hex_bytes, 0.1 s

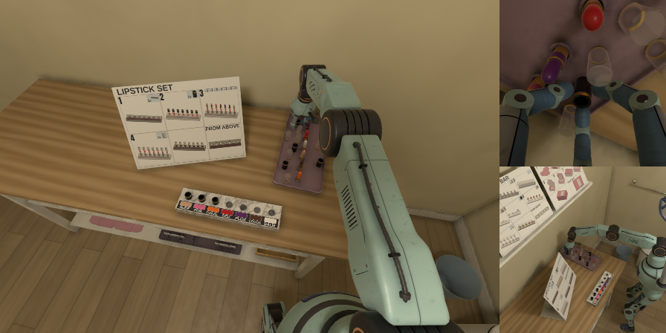R 205 707 709, 0 98 18, -99 -2 10, 24, tips 0 -20 147, 18 10 147, -17 10 146. Base. Head -3 56. Camera 746, 0 83 56, 100 0 0

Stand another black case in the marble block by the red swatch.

800800800800800800D698008208007E57EC7FF81A7F2807800800800800800
